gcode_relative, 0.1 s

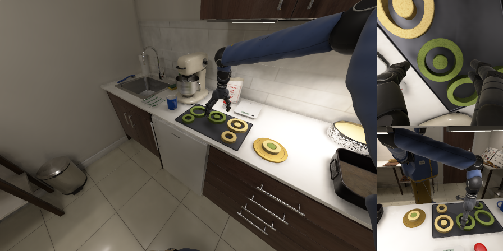R 901 -101 66, 0 0 -100, -43 91 0, 142, tips 0 -83 177, 15 81 178, -15 82 178. Camera 143 7 557, 76 10 -64, 13 -99 0

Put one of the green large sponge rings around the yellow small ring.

G91 G1 X0.0 Y-0.4 Z-3.7 A0.0 B0.0 C0.0 S143.1
